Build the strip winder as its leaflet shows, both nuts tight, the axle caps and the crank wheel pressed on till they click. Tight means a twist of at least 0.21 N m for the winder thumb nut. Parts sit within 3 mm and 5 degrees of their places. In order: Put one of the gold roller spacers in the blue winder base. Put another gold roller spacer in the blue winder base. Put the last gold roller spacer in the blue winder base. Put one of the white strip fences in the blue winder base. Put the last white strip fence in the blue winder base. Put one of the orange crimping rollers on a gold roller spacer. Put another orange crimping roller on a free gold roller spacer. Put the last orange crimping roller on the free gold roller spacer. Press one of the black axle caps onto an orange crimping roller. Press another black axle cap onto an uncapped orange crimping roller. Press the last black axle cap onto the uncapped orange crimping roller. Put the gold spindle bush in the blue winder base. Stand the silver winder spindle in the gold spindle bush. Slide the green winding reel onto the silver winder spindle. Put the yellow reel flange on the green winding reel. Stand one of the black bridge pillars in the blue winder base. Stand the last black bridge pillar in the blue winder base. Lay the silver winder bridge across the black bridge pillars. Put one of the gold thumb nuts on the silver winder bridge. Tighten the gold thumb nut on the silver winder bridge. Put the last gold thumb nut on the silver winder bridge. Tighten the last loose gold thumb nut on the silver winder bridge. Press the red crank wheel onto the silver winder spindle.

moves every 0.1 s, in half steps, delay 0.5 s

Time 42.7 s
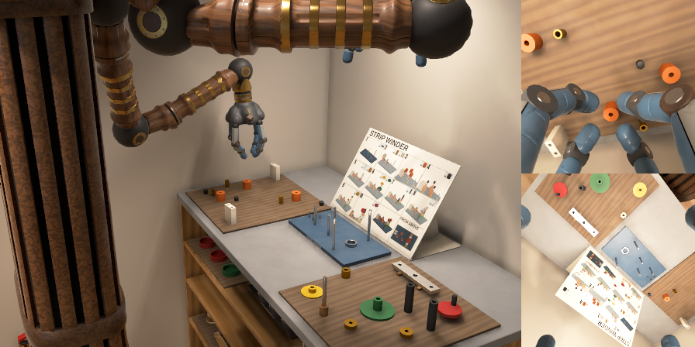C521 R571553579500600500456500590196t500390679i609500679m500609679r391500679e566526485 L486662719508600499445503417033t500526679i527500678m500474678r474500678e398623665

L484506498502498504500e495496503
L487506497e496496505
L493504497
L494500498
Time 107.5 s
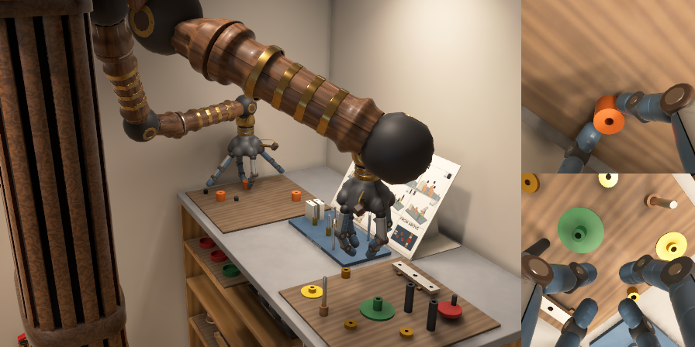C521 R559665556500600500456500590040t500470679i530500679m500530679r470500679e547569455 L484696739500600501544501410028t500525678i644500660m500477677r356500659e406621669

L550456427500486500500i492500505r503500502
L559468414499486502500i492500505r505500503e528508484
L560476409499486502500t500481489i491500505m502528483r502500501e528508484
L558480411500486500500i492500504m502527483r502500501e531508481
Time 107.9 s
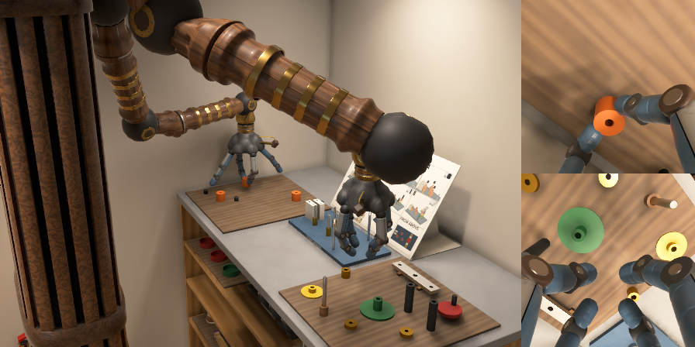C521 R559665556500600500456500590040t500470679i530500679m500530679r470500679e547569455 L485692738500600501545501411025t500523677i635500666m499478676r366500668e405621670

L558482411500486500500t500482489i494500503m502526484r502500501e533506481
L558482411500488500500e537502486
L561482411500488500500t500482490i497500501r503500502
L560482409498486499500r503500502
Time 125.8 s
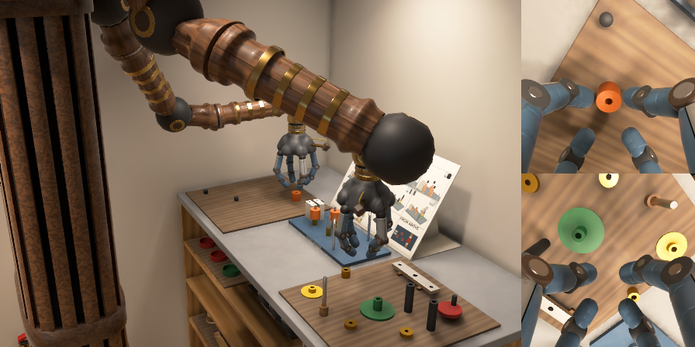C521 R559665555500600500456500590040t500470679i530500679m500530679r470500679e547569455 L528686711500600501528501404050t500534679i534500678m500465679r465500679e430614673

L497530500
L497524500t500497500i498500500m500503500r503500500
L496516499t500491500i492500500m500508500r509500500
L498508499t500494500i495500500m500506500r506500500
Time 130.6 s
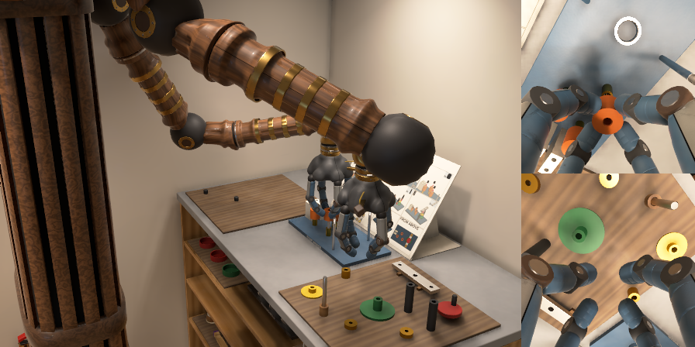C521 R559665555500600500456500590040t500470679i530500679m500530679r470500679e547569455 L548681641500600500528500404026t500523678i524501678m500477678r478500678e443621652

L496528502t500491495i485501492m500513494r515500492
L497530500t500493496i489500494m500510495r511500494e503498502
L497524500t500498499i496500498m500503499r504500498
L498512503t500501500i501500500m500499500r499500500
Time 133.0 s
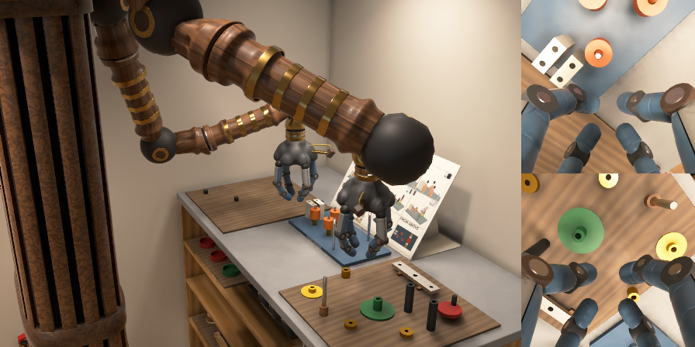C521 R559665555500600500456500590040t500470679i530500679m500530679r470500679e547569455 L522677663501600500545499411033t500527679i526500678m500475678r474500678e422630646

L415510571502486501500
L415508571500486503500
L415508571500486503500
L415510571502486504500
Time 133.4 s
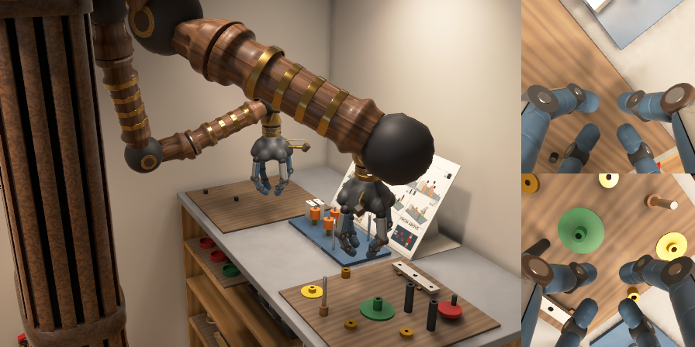C521 R559665555500600500456500590040t500470679i530500679m500530679r470500679e547569455 L507678677501600500553499415034t500527679i527500679m500474679r473500678e412634637

L417508569503486502500
L418506568502486501500
L418506568502486501500
L418508568502486501500
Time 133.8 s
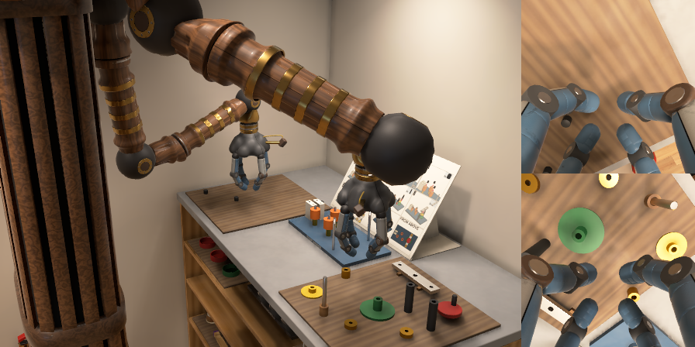C521 R559665555500600500456500590040t500470679i530500679m500530679r470500679e547569455 L487680694501600500563499422034t500527679i527500679m500474679r473500678e408635630

L421512567500486503500e478494531
L424516563500486503500e475494534
L435520553502486501500
L452524538501486498500
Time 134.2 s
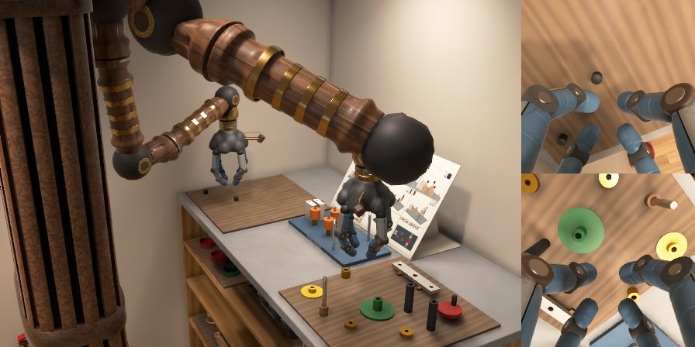C521 R559665555500600500456500590040t500470679i530500679m500530679r470500679e547569455 L469682709500600500571500430034t500527679i527500679m500474679r473500678e406636629

L470522522500488500500
L487518510502490501500
hold
L500502497
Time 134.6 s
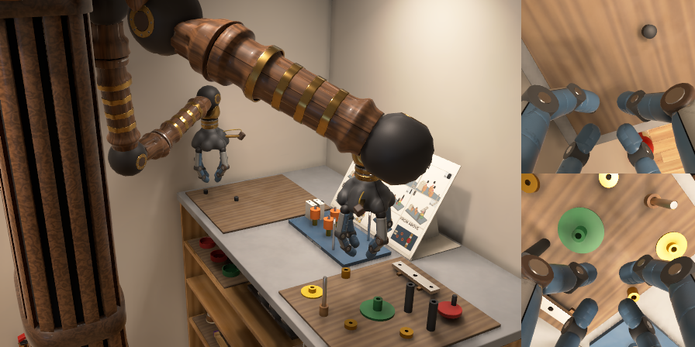C521 R559665555500600500456500590040t500470679i530500679m500530679r470500679e547569455 L452685723499600500578501438034t500527679i527500679m500474679r473500678e402635635

hold
hold
L498506499
L500514497
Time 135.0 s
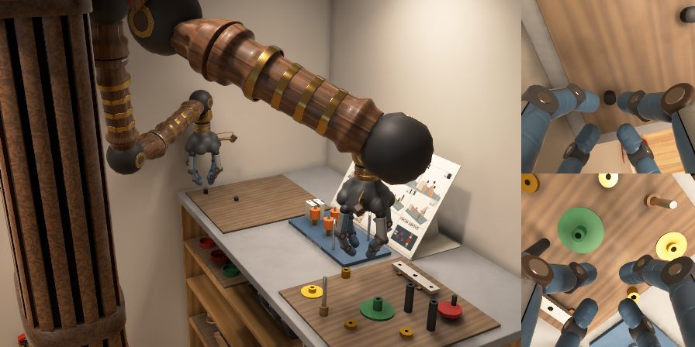C521 R559665555500600500456500590040t500470679i530500679m500530679r470500679e547569455 L447690728499600500583501444034t500527679i527500679m500474679r473500678e400634636

L500524497
L498530499
L498528499
L498522499t500498500i497500500m500502500r502500500
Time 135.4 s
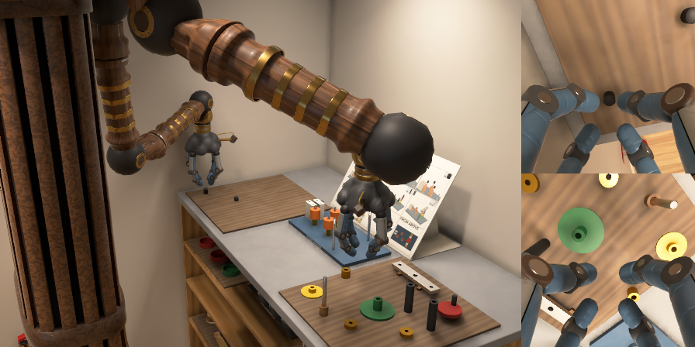C521 R559665555500600500456500590040t500470679i530500679m500530679r470500679e547569455 L447690728499600501583501444034t500527679i527500679m500474679r473500678e400635636

L498514499t500492500i492500500m500508500r507500500
L498508499t500488500i488500500m500511500r511500500
L498504499t500489500i489500500m500511500r511500500
Lt500495500i494500500m500505500r505500500
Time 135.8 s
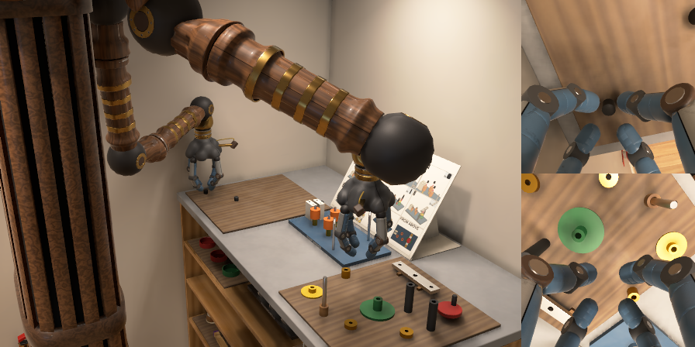C521 R559665555500600500456500590040t500470679i530500679m500530679r470500679e547569455 L447696728499600500583501444034t500527679i527500679m500474679r473500678e401635635

Lt500499500i498500499r502500500
Lt500492495i488500493m500512493r510500494
Lt500486492i479500487m500521487r519500488
L498496499t500486491i479500487m500522486r520500487
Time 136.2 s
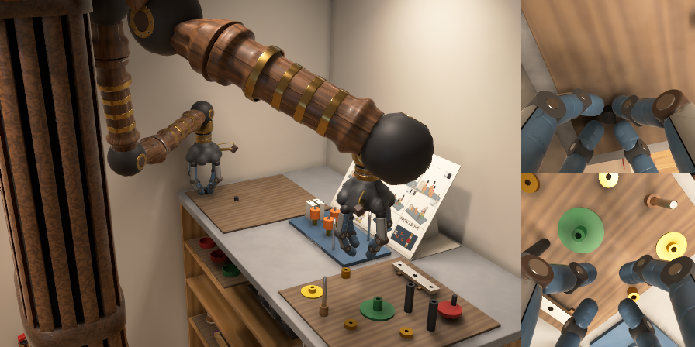C521 R559665555500600500456500590040t500470679i530500679m500530679r470500679e547569455 L447699728499600500583501444017t500518679i518500679m500481679r480500679e401635634

L498486499t500487492i480500488m501520488r518499489
L502474494500502500500i481500488
L519460479500508500500t500487492i480500487m500521487r518500489
L539452464500512500500t500486492i479500487r519500489
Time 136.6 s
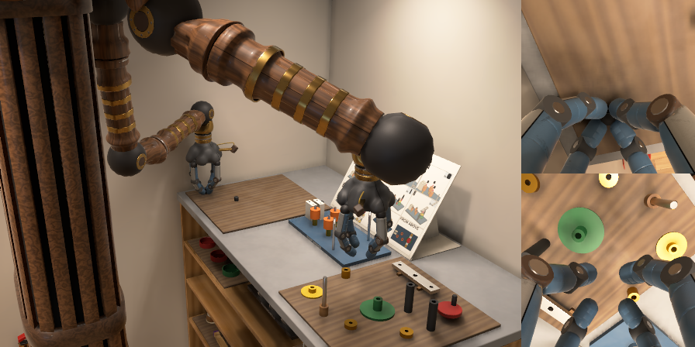C521 R559665555500600500456500590040t500470679i530500679m500530679r470500679e547569455 L447699728499600501583501444011t500515679i515500679m500484679r484500678e401635634

L558458447500516500500
L574468433500516500500i479500487m501522486r520500488
L580478428499516502500
L580484428499516502500
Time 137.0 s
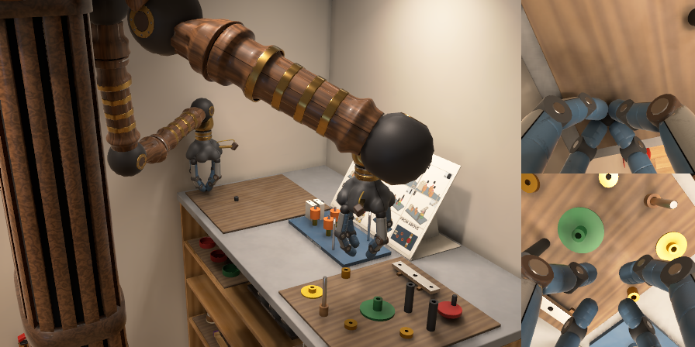C521 R559665555500600500456500590040t500470679i530500679m500530679r470500679e547569455 L448695727499600501582501443010t500514678i514500678m500485679r485500678e401635634

L579486430498516499500
L579486430498516499500e505498507
L579486430498516499500
L576486430498516499500i480500487m501521487r519499488
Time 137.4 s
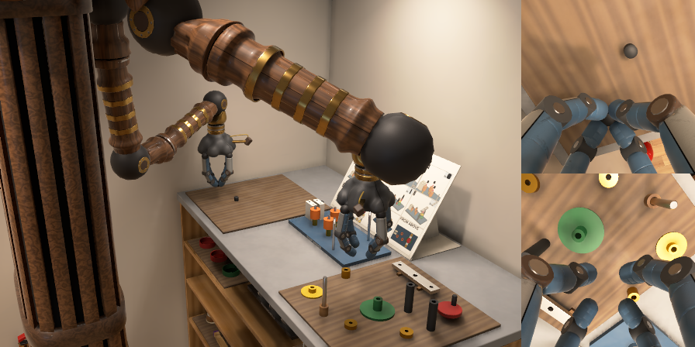C521 R559665555500600500456500590040t500470679i530500679m500530679r470500679e547569455 L462687715499600501575502434010t500514678i514500678m499485678r485501678e404636630

L577486429498516499500
L577486429498516499500
L579486430500516497500
L578486432500516497500e520488552
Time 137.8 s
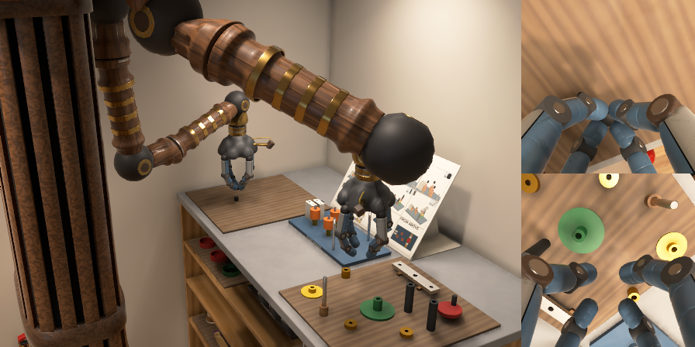C521 R559665555500600500456500590040t500470679i530500679m500530679r470500679e547569455 L480684699498600501567502425010t500514678i514500678m500485678r485501678e407636628

L579484433498516499500
L579486433498516499500
L581486431498518499500
L581486431498518496500
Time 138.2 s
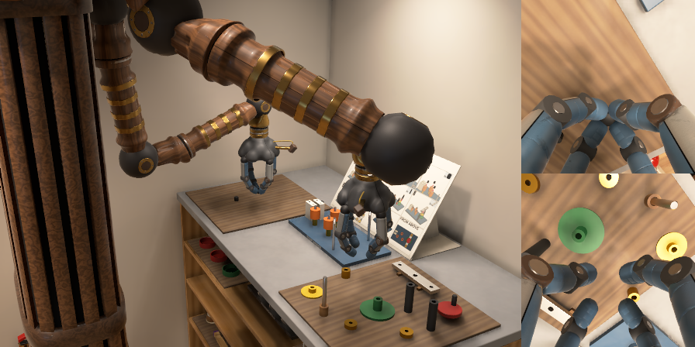C521 R559665555500600500456500590040t500470679i530500679m500530679r470500679e547569455 L498681683498600501557502418010t500514678i514500678m500485678r485500678e410635632

L581486431498516496500e562472542
L579486433497516498500e568468539
L578488434497516498500e575466532
L577492436498516496500e575466521
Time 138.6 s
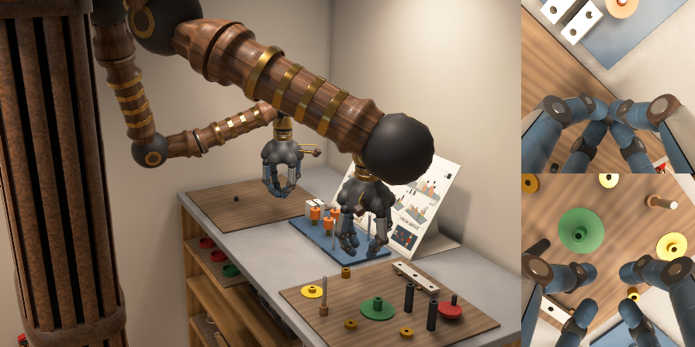C521 R559665555500600500456500590040t500470679i530500679m500530679r470500679e547569455 L516678668498600502546502411010t500514678i514500678m500485678r485500678e416632643

L565500444500516497500
L551508456500516497500
L530514475498514496500
L513514490497510498500
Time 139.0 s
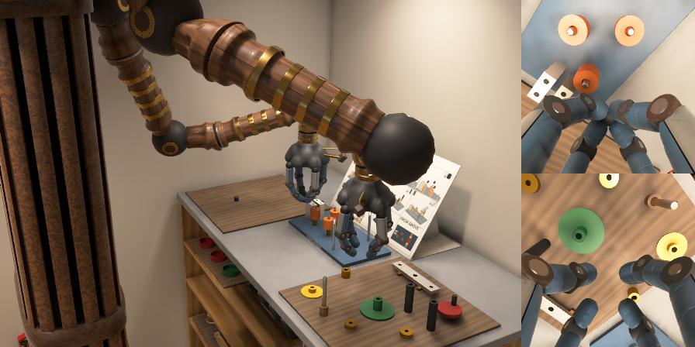C521 R559665555500600500456500590040t500470679i530500679m500530679r470500679e547569455 L534675653498600502535502406010t500514678i514500678m500485678r485500678e430626651

L502508501
L498502503
L498500503500500497500
hold
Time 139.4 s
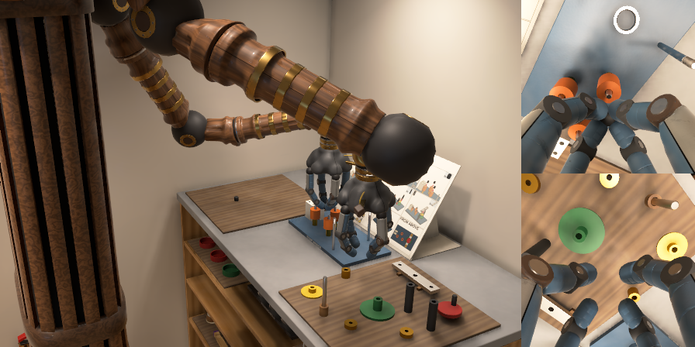C521 R559665555500600500456500590040t500470679i530500679m500530679r470500679e547569455 L547677641498600502523503403010t500514678i514500678m500485678r485500678e444620654

L497500500
L497504500
L496510502
L496514502
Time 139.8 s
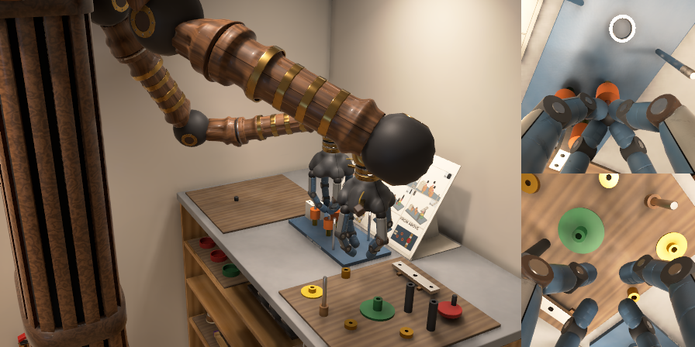C521 R559665555500600500456500590040t500470679i530500679m500530679r470500679e547569455 L548678641499600501520501402010t500514678i514500678m500485678r485500678e446619654

L496516502
L497516500
L497514500
L497516500
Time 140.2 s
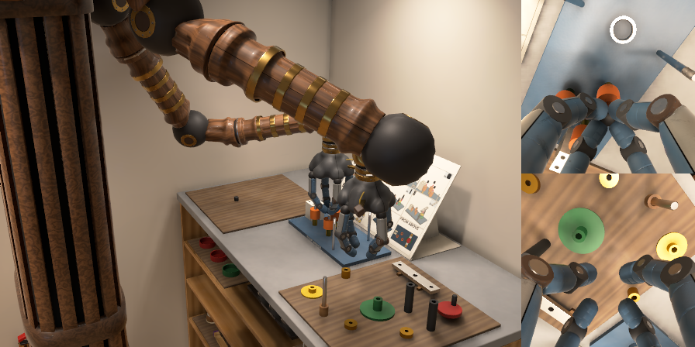C521 R559665555500600500456500590040t500470679i530500679m500530679r470500679e547569455 L549679641500600501520501402010t500514678i514500678m500485678r485500678e445620653

L496516502
L496518502t500485491i480500488m501522486r519500489
L496520502
L497520500i477499486r521499487e503498505
